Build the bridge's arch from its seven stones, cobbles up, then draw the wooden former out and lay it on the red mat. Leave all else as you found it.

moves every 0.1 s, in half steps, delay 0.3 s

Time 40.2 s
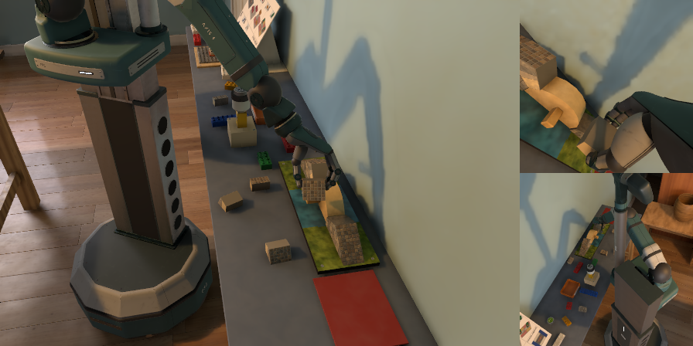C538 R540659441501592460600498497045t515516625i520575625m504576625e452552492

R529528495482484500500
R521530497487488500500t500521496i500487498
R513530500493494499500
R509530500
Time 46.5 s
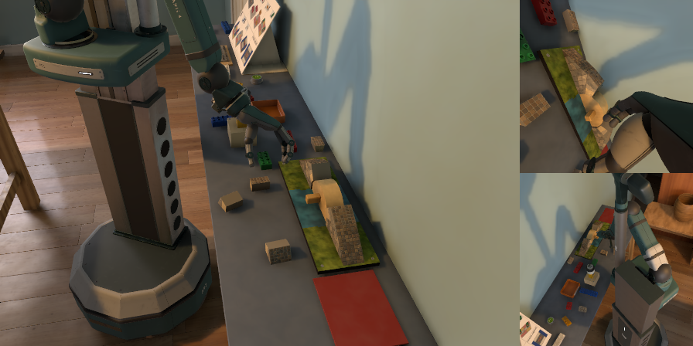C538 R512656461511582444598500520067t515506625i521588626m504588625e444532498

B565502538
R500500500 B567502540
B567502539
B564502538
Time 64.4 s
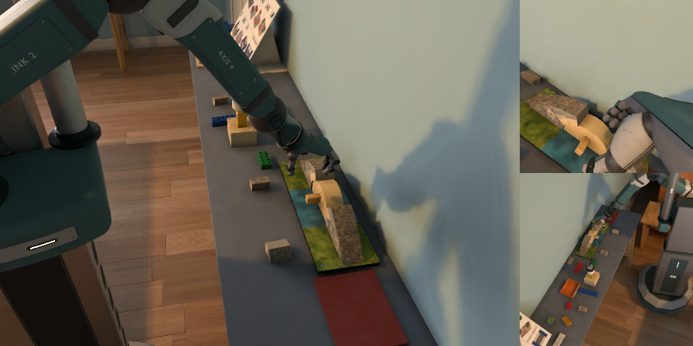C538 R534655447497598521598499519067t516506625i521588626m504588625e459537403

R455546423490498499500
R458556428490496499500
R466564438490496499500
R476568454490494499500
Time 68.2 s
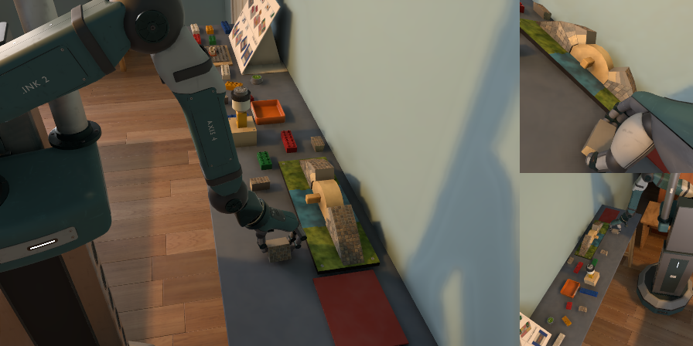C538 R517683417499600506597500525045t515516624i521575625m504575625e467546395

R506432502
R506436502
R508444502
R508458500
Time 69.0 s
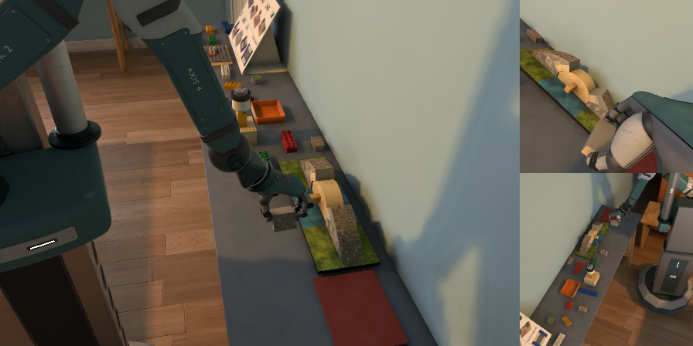C538 R519659417499600506597500524045t515516624i521575625m504575625e457527391

hold
B499500499
B494500497
B488500493
B481500489
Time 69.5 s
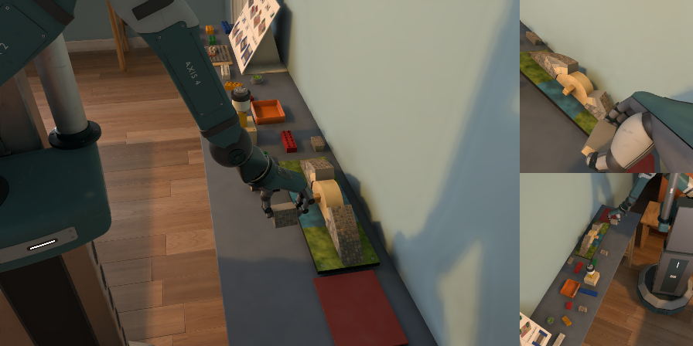C538 R519657417499600506597500524045t515516624i521575625m504575625e456526390

B475500485
Rt501520496 B469501482
B463501479
R500500498 B457501476
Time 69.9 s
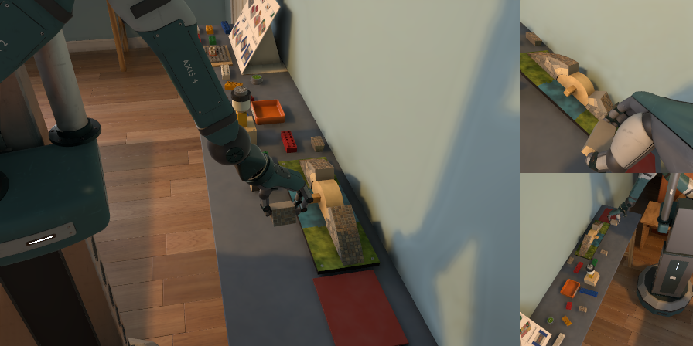C538 R518657419499600506597500523045t515516624i521575625m504575625e454526393

B451501474
B446501470
R500498500 B442502467
B438502463
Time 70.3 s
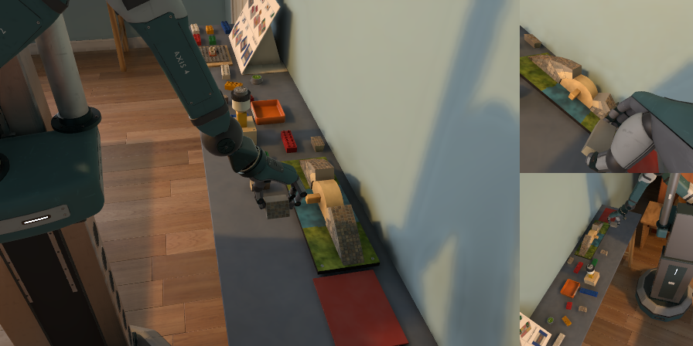C538 R515657425499600506599500517045t515516624i521575625m504575625e450526403

R500498500500500500500 B434502462
R500500500 B430502462
B427503459
B426503457
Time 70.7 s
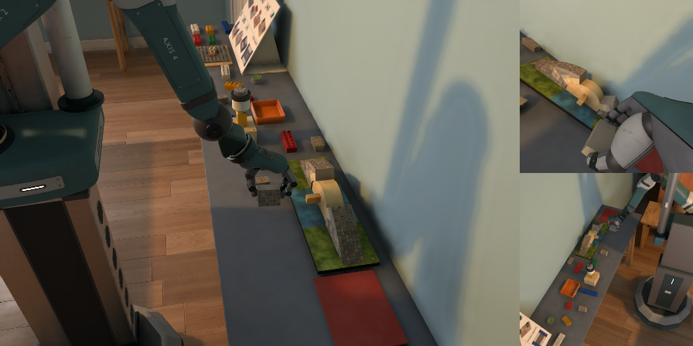C538 R511657435500600506600500507045t515516624i521575625m504575625e444526419

B424503457
B423503457
B422503456
B423503456
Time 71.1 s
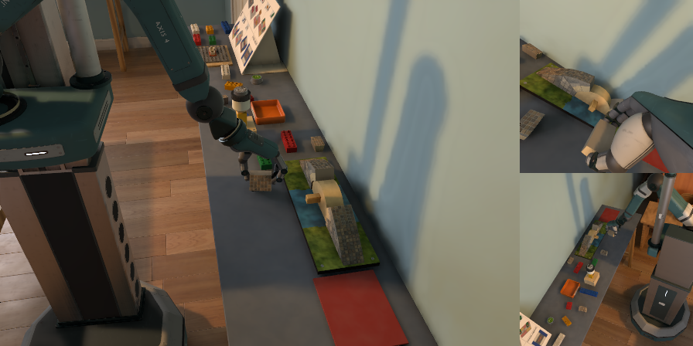C538 R507657448501600506600500496045t515516624i521575625m504575625e438526441

B423503457
B424503457
B426503458
B428503459
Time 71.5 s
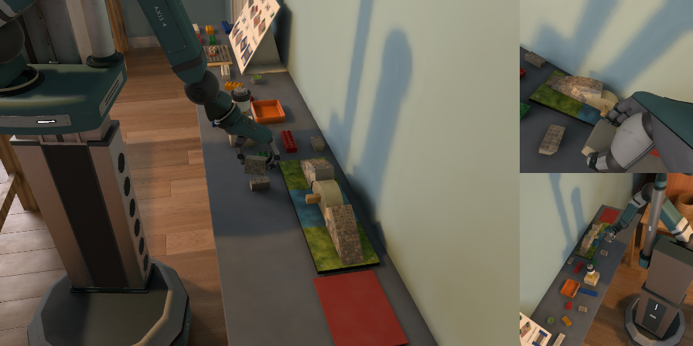C538 R504657463501600506599500483045t515516624i521575625m504575625e435526464

B431503462
B435503464
B438502466
B442502469
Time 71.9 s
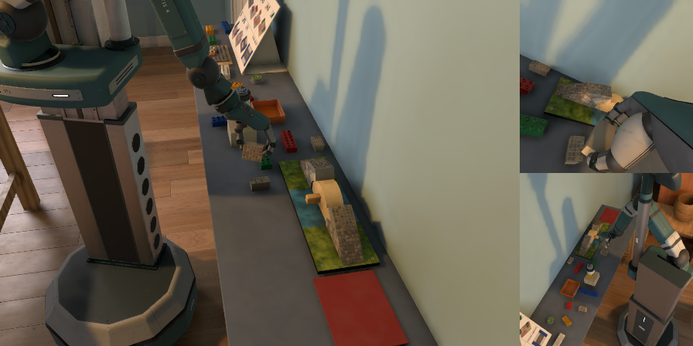C538 R504657477502600506596500471045t515516624i521575625m504575625e435526487

B447502471
B453502473
B458502477
B464501481
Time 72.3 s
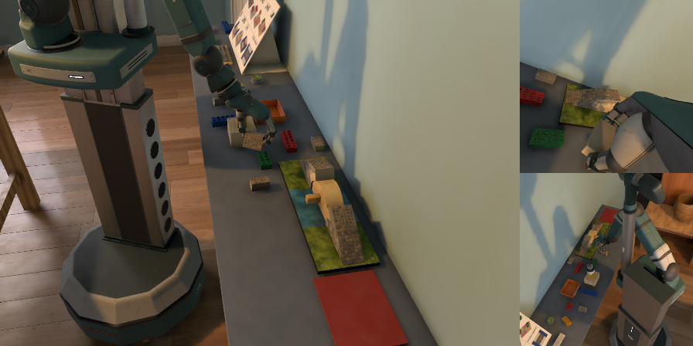C538 R505657490503600506592500462045t515516624i521575625m504575625e438526506

Rt500520496m501493498 B469501485
R501498502 B476501488
B482501490
B489501494
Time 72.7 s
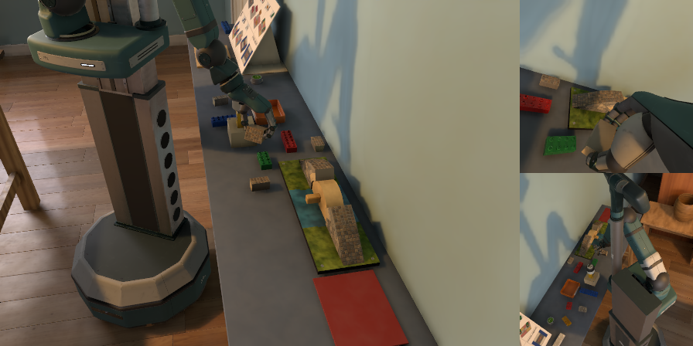C538 R506657498503600506589500455045t515516624i521575625m504575625e440526519

hold
hold
hold
hold
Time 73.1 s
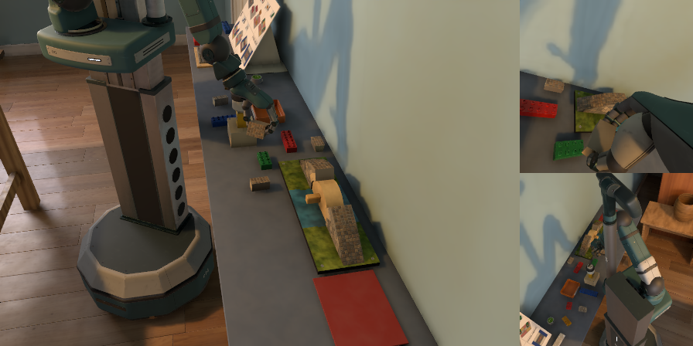C538 R507657502503600505588500453045t514515624i521574625m504575625e442526525

Rt502520497i500486497
hold
hold
hold
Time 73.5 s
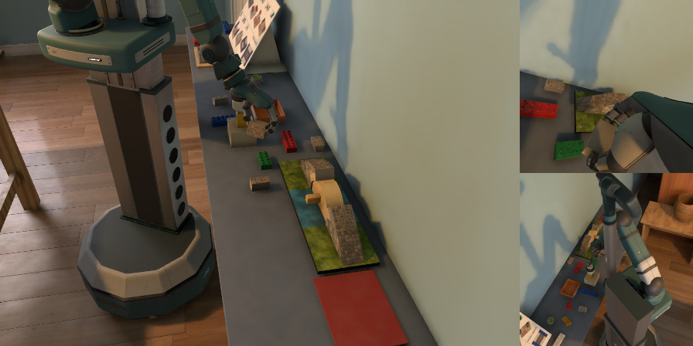C538 R507657502503600506588500453045t514515624i521574625m504575625e442526525

hold
R504498491498498501500 B500500500
R511496477494496501500t503521496
R520492459489494501500
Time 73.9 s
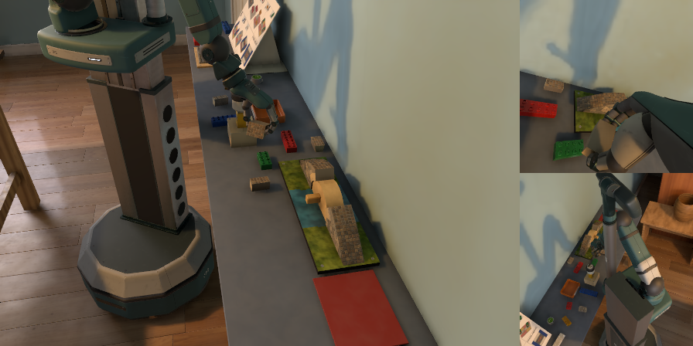C538 R507657502503600506588500453045t514515624i521574625m504575625e442526525

R529490445487490502500
R536488437484488504500
R539490431483486502500
R540492428481486503500
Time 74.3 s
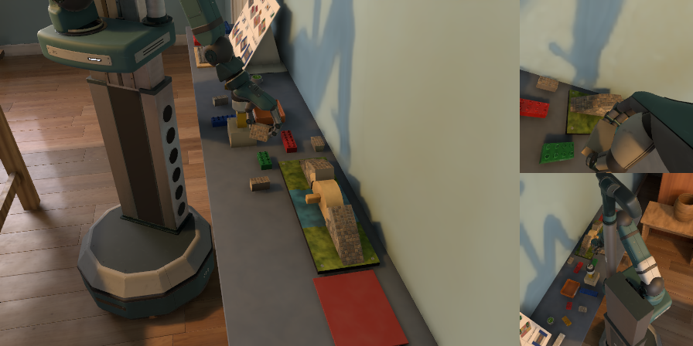C538 R510656496502600501590498456045t515515624i521574625m504575625e442527524

R543492429480486501500
R544494431480484501500
R545494433479484502500
R548496436479482502500
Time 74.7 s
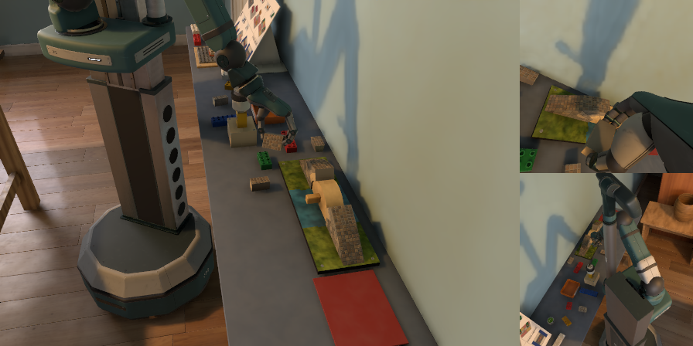C538 R518655482500599489594496465045t515515624i521574625m504575625e443531519

R547498438477482503500
R547500443477482503500
R546502448477482503500
R546506453476482501500
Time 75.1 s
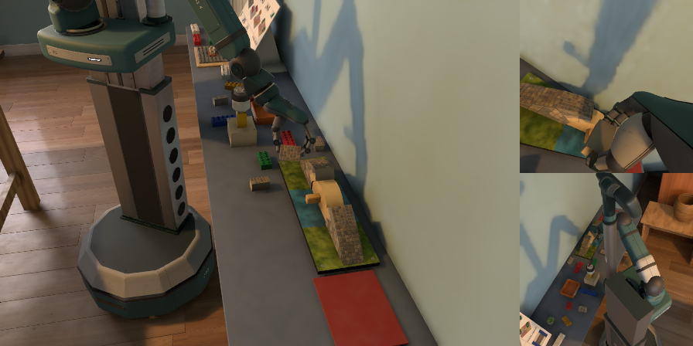C538 R528654468501597474597493478045t515515624i521574625m504575625e446538515

R544510458476482501500
R539512462477482503500
R537514466477482503500
R535516471477482503500
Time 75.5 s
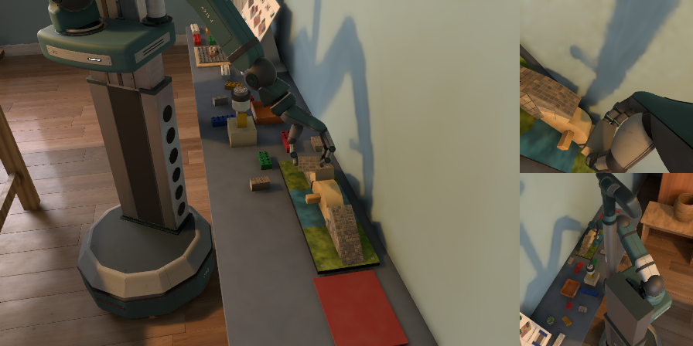C538 R538655456504591459599493492045t515515624i521574625m504575625e449548511

R532518475477482503500
R528520479477482503500
R523520484479484502500
R519524488482488500500
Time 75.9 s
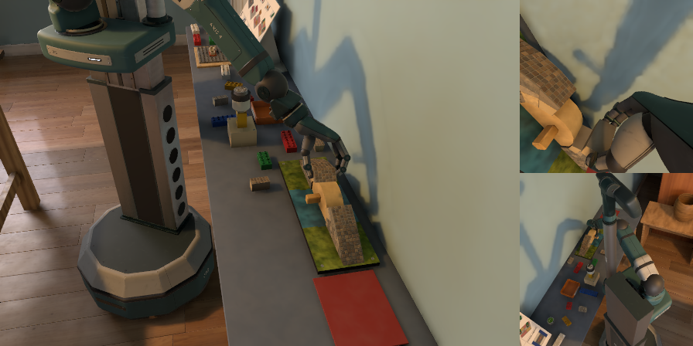C538 R546658449507584446600495506045t515515624i521574625m504575625e452559509

R515526490487490500500t503521496
R512528492491494500500
R510528493
R505522497
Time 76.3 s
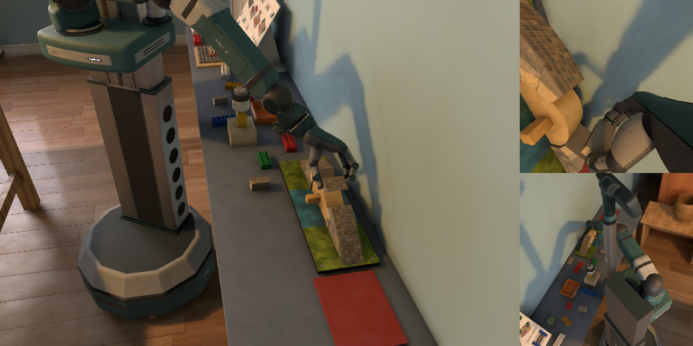C538 R551662445512576436599498517045t515515624i521574625m504575625e454568508

R502514499
R501506502
hold
hold
